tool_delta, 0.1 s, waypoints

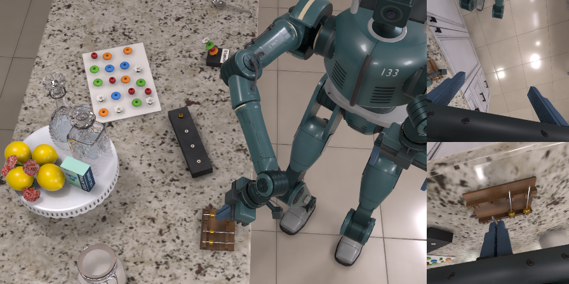R 25 1467 774, -57 82 3, -6 0 -100, 2. L 410 1173 726, 0 100 0, 84 0 -54, 110. Base. Camera 1526, 0 83 56, 100 0 0

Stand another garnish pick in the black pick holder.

R492489495501500501498 B500500500
